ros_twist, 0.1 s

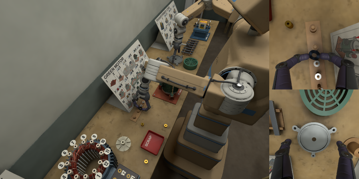R 394 -349 44, 0 0 -100, 0 100 0, 126, tips 0 -75 146, 0 74 147. L 430 219 7, 3 36 -93, 100 -7 0, 25, tips 0 22 130, 0 -20 130. Base. Camera 124 692 862, 38 -54 -76, -87 -48 -9

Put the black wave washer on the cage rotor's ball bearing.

right_twist: {linear: {x: 0.000, y: 0.000, z: 0.000}, angular: {x: 0.00, y: 0.00, z: 0.00}}
right_gripper: {position: 0.126}
right_thumb: {thumb_x: 0.000, thumb_y: 0.000, thumb_z: 0.000}
right_index: {index_x: 0.000, index_y: 0.000, index_z: 0.000}
left_twist: {linear: {x: 0.000, y: 0.000, z: 0.000}, angular: {x: 0.00, y: 0.00, z: 0.00}}
left_gripper: {position: 0.010}
left_thumb: {thumb_x: 0.000, thumb_y: -0.017, thumb_z: 0.002}
left_index: {index_x: 0.000, index_y: 0.000, index_z: 0.000}
cmd_vel: {linear: {x: 0.000, y: 0.000}, angular: {z: 0.00}}
